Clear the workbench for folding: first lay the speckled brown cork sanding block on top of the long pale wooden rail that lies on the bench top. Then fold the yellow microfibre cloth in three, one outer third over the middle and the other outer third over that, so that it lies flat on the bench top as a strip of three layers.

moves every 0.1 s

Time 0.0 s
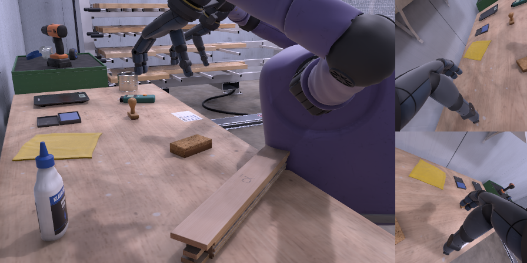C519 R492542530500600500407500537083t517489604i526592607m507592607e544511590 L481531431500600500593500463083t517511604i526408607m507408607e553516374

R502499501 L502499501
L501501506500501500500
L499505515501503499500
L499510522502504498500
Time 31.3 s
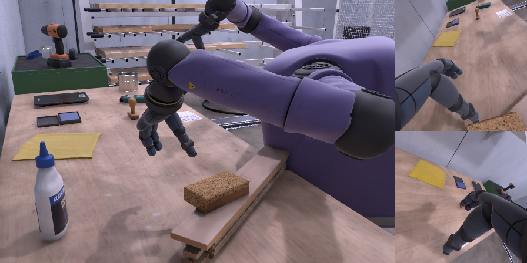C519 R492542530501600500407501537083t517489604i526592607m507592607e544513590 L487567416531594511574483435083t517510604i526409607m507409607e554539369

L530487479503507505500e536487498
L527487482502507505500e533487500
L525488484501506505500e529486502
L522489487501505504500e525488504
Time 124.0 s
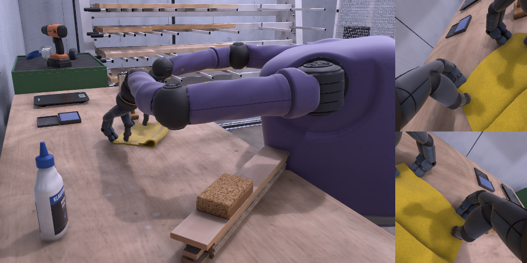C519 R447596550506600494401507509029t517518605i526562606m507562606e535544585 L439596513508600502594493467024t517477605i526438606m507438606e487550433

R505502500t501508499i500495499m500497500 L504502499t500493499
R506503500t501509498i500494498m500497499 L504502499t500495499i500505499m500502500
R506502499t500507499i500494499m500497500 L505502499t500496499i500505499m500502500
R506502499t500505499i500495499m500498500 L506502499m500502500
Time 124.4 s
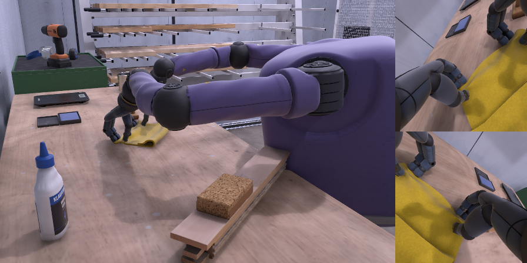C519 R448596549506600494401507509016t517526604i526558605m507558605e535543586 L440596513508600502594494467015t517471604i526441605m507441605e487550432

R505501500 L506502499t500498499i500504499
R505501500t500503500i500496499m500499500 L505501499t500498500i500504500m500501501
R506501500i500496499m500499500 L505502500500500499500m500501500
R506501500t500502500m500499500 L505502500
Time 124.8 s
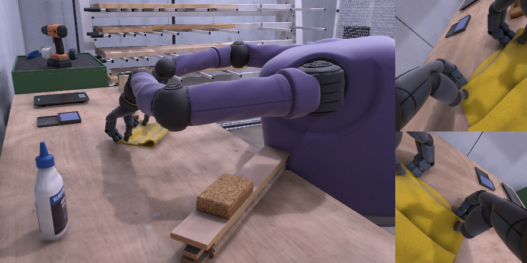C519 R449596549506600494401507509010t517530604i526555605m507555605e536543588 L441596513508600503594493467010t518469604i526443605m507443605e487550432

R505501500t500502500i500496500m500499501 L506502499t500498500i500504499m500501500
R504501500t500502500m500499501 Lm500501500
Ri500496500
Rt500502500i500496499m500499500 Lt500498500i500504500m500501501
Rt500502500i500496499m500498500
Rt500504499i500495499m500498500 Lt500496499i500505499m500501500
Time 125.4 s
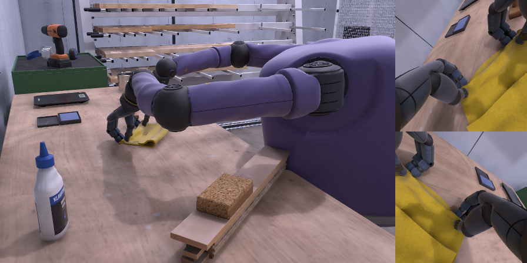C519 R450596549506600494401507509004t517532604i526552605m507552605e536543588 L442596512508600503594493467005t518467604i526446605m507446605e487551431

R503502500t501508497i500492497m500497499 Lt500492497i500507497m500503499
Rt501509497i500492497m500497499 L503502500t500491497i500508497m500503499
R503502501m500497499
R504502501 L503501499
Lm500502500
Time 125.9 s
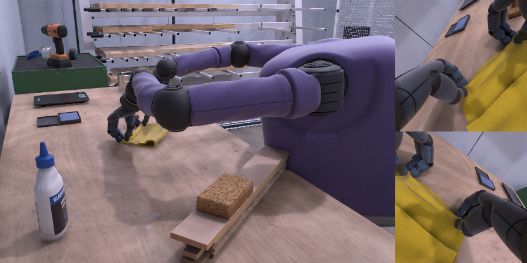C519 R450596549506600494401507509002t518534603i526551605m507551605e536543589 L442596512508600503594493467002t518465603i526448605m507448605e487551431

Li500507498
Ri500492497
Lm500503500
L502501500t500492497
Li500507497
Rt500508497m500497499
Lt501491497i500507497
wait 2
R503498501500500501500 L503499500500500501500i500508497m500503499
R504495501500500502500 L503496500501500503500
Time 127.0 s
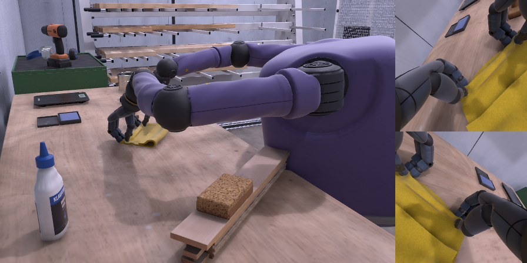C519 R451596549506600494401506509001t518534603i526551605m507551605e536543589 L443596512508600503594494467001t518465604i526448605m507448605e487551431

R505492500500500504500 L504493500501500504500
R505490499501500505500m500497499 L506490500502500505500
R506491500501500505500 L507490500502500505500m500503499
R506492499500500505500 L507491500502499505500
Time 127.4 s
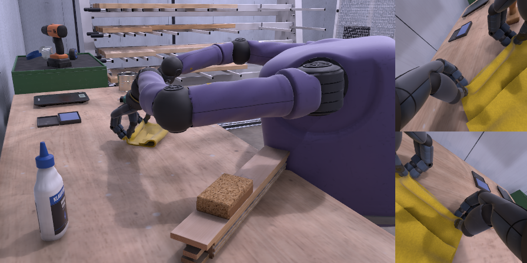C519 R452593549499600495400500509001t518534603i526551605m507551605e538540593 L444593512501600505595501467001t518465604i526449605m507449605e488550428

R506492500500500505500 L506492500502499505500
R507493500500500505500 L506493499502500505500
R507495500500500505500 L505495499501500504500
R505497499500500504500 L504497499501500503500
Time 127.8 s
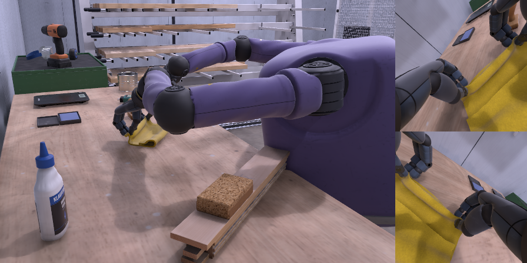C519 R454591549491600495401492509001t518534603i526551605m507551605e540539597 L446590512494599508594509468001t518465604i526449605m507449605e488550426

R503498500 L503498499
hold
hold
hold
hold
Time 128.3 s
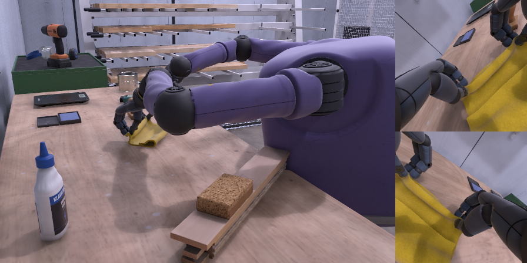C519 R454590549490599495401490509001t518534603i526551605m507551605e540538598 L446590512492599508594510468001t518465604i526449605m507449606e489550425

R504497500501500501500 L503497500500500502500
R506495499501501503500 L505496500500500503500
R507495499501501504500 L506495499501500503500
R507496499501500504500 L506496499502500504500t500491497
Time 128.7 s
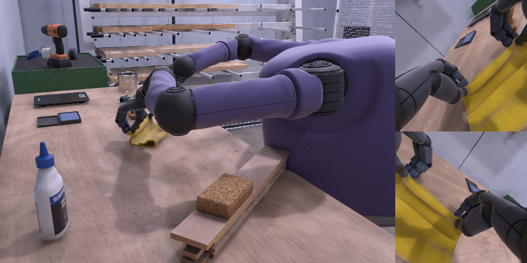C519 R456589548486599496401487510001t517534603i526551605m507551605e541537599 L448589512489599509594513468001t518465604i526449606m507449606e489550424

R508496498501500504500 L507496498502499504500
R509496498500501504500 L509496498501499504500
R509497498500501505500 L510496498501500505500i500508497m500504499
R510499498501500505500 L510498498501500505500t501491497
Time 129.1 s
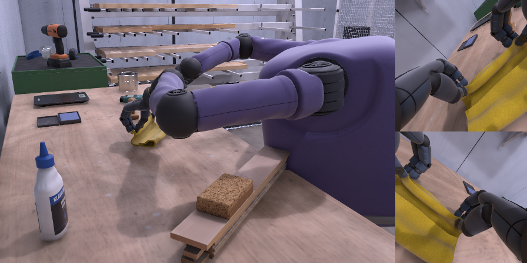C519 R459588547479598497403479510001t517534603i526551605m507551605e542537602 L451588511481598512593521469000t518465604i526449606m507449606e490551422

R512500498501500505500 L511499497502500505500
R513500498501500506500 L512500496502500506500t501490496i500509496e502502495
R512501497500500506500 L513501497502499505500
R511501498500500505500 L512501499502499505500
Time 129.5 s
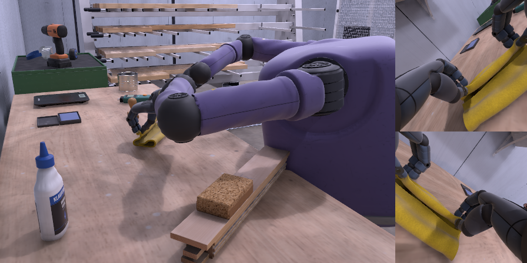C519 R464589546470595498405471510001t517534603i526551605m507551605e544538605 L456589510474595514591530471000t518464604i526449606m507449606e491552419

R510501499500500504500 L511501499501500504500
R510501499501501504500 L510500498501500504500
R509501499501501504500 L509501498501500503500
R509502499500500503500 L508502498501500503500
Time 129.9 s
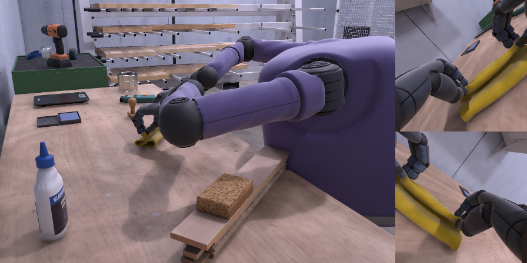C519 R467590546465594499407465511001t517534603i526551605m507551605e545540607 L459589509468594516589535471000t518464604i526449606m507448606e491554418

R508502498500500502500i500492497 L508502499
R507502498500500502500 L507502499501500502500
Lm500505498
Rm500496499 L502499500
